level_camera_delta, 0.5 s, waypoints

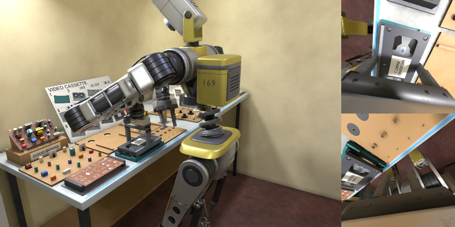R -15 416 1154, 19 91 -37, 89 0 46, 46. L -153 458 1051, 0 100 0, -84 0 54, 101. Base. Camera 1304, -1 30 95, 100 2 0

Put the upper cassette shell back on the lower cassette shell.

R500500500500500500500 L500500503500500500494 B500500500
